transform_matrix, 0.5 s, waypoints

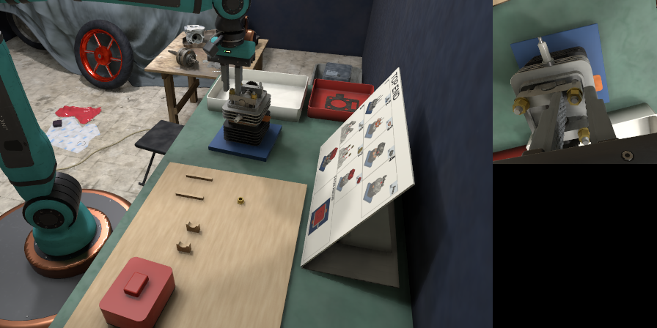R 597 45 961, 0 0 -100, -91 41 0, 21. Camera 543 -861 1442, 8 77 -63, 100 -10 0
matrix: -0.408 -0.913 0.001 0.597 -0.913 0.408 -0.003 0.045 0.002 -0.002 -1.000 0.961; gripper: 0.021

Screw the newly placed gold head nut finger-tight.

matrix: 0.690 -0.724 0.003 0.597 -0.724 -0.690 0.000 0.046 0.002 -0.002 -1.000 0.960
